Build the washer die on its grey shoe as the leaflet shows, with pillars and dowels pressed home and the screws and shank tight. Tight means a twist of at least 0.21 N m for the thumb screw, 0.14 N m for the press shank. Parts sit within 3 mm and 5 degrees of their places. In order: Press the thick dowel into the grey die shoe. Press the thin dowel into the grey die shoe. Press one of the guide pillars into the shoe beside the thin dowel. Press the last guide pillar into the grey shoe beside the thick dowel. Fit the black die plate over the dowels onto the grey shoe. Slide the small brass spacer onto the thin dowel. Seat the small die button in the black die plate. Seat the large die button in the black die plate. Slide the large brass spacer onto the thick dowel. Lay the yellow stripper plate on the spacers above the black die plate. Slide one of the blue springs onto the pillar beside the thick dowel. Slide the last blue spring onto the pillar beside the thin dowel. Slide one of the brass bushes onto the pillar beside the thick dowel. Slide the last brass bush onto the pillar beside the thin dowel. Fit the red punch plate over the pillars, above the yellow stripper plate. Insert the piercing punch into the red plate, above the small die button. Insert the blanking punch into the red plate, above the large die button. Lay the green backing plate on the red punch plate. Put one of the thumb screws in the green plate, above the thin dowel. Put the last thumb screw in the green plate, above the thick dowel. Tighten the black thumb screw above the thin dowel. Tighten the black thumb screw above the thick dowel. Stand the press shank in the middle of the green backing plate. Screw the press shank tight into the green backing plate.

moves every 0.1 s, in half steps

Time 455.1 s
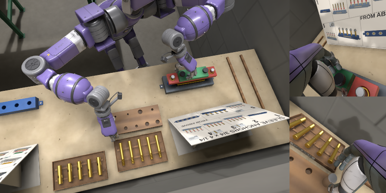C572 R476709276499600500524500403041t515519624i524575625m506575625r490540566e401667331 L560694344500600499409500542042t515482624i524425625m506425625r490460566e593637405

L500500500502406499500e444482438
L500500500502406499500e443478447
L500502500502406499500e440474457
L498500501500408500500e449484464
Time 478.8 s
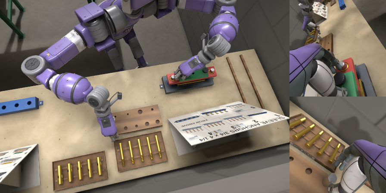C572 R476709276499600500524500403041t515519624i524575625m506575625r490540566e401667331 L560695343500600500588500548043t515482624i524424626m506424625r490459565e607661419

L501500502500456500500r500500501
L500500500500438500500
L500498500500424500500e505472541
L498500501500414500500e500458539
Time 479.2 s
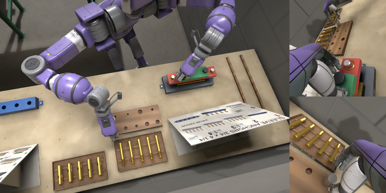C572 R476708276499600500524500403041t515519624i524575625m506575625r490540566e401666331 L560695343500600500558499582043t515482624i524424626m506424625r490459566e609658426

L498498501500408500500e495454526
L498500501500404500500
L500498500498406501500
L499500498498404501500
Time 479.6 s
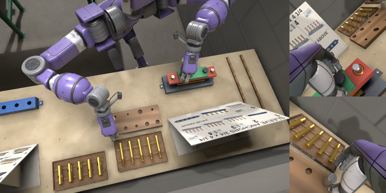C572 R476708276499600500524500403041t515519624i524575625m506575625r490540566e401667331 L560695344500600500494500600043t515482624i524424626m506424625r490459566e607650428

L499500498500406500500
L499500498500406500500e465452437
L500500500500408500500e455452429
L500500500502406499500e449458425
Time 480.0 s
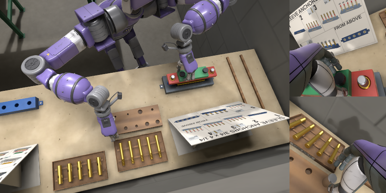C572 R476708276499600500524500403041t515519624i524575625m506575625r490540566e401666331 L560695343500600499440500580043t515482624i524424626m506424625r490459566e600641417

L498502501502406499500e444468423
L498500501502406499500e443476426
L498500501502406499500e445484429
L500502500502408499500e449494436
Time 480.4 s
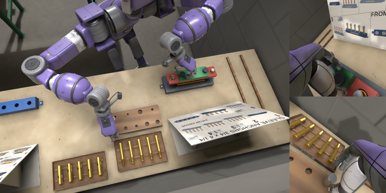C572 R476708276499600500524500403041t515519624i524575625m506575625r490540566e401667331 L560695344500600499402500518043t515482624i524424626m506424625r490459566e589635402

L500502500502406499500e445484446
L500500500502404499500e444482455
L498498501502410499500e453488462
L498498501502416499500e456488470
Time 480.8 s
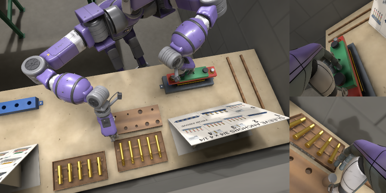C572 R476708276499600500524500403041t515519624i524575625m506575625r490540566e401667331 L560695344500600500411500454043t515482624i524424626m506424625r490459566e579633393

L500500500500428500500e466490479
L500500500500446500500e477494485
L500498500500466500500e486496492
Le492496497
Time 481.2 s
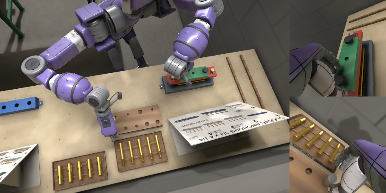C572 R476709276499600500524500403041t515519624i524575625m506575625r490540566e401667331 L560695344500600500432500427043t515482624i524424626m506424625r490459566e574631389

hold
hold
hold
Lt500494500i500506500m500505500
Lt500489500i500512500m500511500
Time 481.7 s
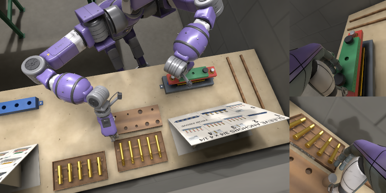C572 R476709276499600500524500403041t515519624i524575625m506575625r490540566e401667331 L560695344500600500432500427036t515479625i524428626m506427625r490459566e573631389

Lt500488500i500513500m500512500
Li500506500
Lt500497499i499500499m500499499r500500499
Lt501492497i499502498m500501498r500500497
Lt501487496i499505498m500503498
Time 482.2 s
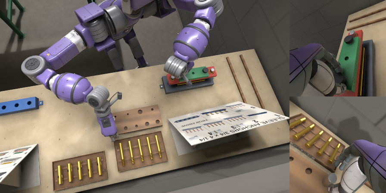C572 R476709276499600500524500403041t515519624i524575625m506575625r490540566e401667331 L560695344500600500432500427023t515472624i524435625m506434624r490459564e573631389

Lr500500497
L501500502500506500500t501487497i499507499m500506499r500500497
L501500502500518500500r500500497
L501500502500532500500r500500497
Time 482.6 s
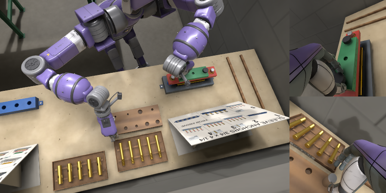C572 R476709276499600500524500403041t515519624i524575625m506575625r490540566e401667331 L560695344500600500426500433021t516472624i524436625m506436625r490459561e574631390

L501502502500548500500t500486496m500504498r500500497
L500502500500560500500
L500502500500568500500r500499498e520486529
L500502500500572500500e524486534
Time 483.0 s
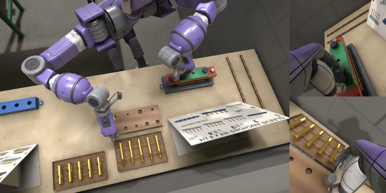C572 R476709276499600500524500403041t515519624i524575625m506575625r490540566e401667331 L560695344500600500405500470021t516472624i524436625m506436624r490459558e577629394

L501502502500572500500e530492538
L502502499501572502500r499499499e535498540
L502500499501572502500e540504542
L500500500500572500500e553524542
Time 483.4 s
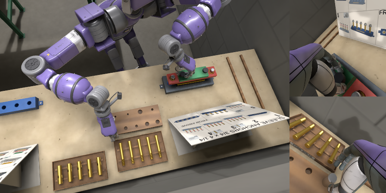C572 R476708276500600500524500403041t515519624i524575625m506575625r490540566e401667331 L560695344500600501402500522021t516472624i524436625m506436624r489458556e583628401

L501500502500572500500e560536543
L502500499500572500500e562548544
L502502499499574503500e560550550
L500502500499572503500e558560550
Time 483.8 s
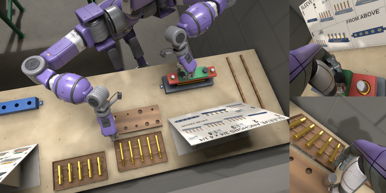C572 R476708276500600500524500403041t515519624i524575625m506575625r490540566e401667331 L560695344500600500426500567021t516472624i524436625m506435624r489458556e595637410

L502500499500572500500t499487496r500499499e551554553
L502502499500572500500e541546555
L502502499501572502500e534536555
L502500499501572502500e529534553
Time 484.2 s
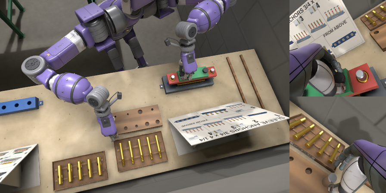C572 R476708276500600500524500403041t515519624i524575625m506575625r490540566e400667331 L560695344501600500469500595021t515472624i524436625m506435624r489457555e604646421

L502502499501574502500e524534546
L502502499501572502500e518534536
L502500499501572502500e515530527
L502500499501572502500e510528515
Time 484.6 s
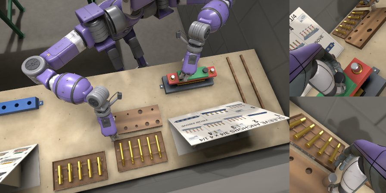C572 R476708276499600500524500403041t515519624i524575625m506575625r490540566e401667331 L560695344501600500521500598021t515472624i524436625m506435624r489457555e608652428

L502502499499572503500
L502502499501572502500
L501500497501572502500
L501500497501570502500
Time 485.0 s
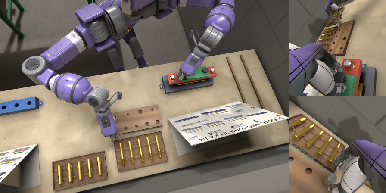C572 R476708276499600500524500403041t515519624i524575625m506575625r490540566e401667331 L560695343500600499566500575021t515472624i524436626m506435624r489457555e609659427

L501500497501566502500e494518464
L499500498503554501500
L499500498502544499500
L499500498500528500500
